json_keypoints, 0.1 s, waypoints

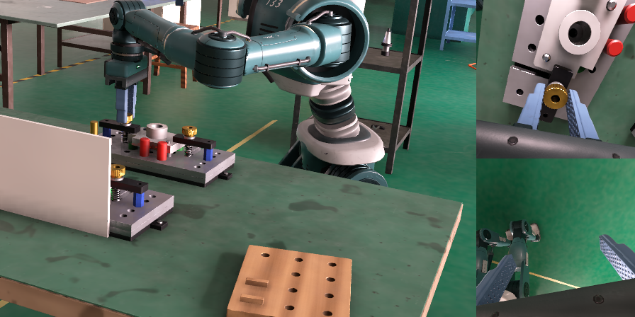R 269 -419 266, 0 0 -100, 0 -100 0, 110. L 444 137 92, 0 0 -100, 47 88 0, 29. Base. Camera 571 1677 539, -23 -92 -33, -97 21 8
{"right": {"points": [269.0, -419.2, 386.2, 269.0, -354.2, 266.2, 269.0, -484.2, 266.3]}, "left": {"points": [443.8, 137.8, 211.6, 455.3, 159.0, 91.5, 432.1, 115.8, 91.7]}, "base": [0.0, 0.0, 0.000]}

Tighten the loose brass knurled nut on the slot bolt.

{"right": {"points": [268.9, -419.3, 386.2, 268.9, -354.3, 266.2, 268.9, -484.3, 266.2]}, "left": {"points": [444.0, 137.5, 211.9, 451.4, 143.7, 91.8, 436.1, 130.7, 91.9]}, "base": [-0.3, 0.1, 0.000]}
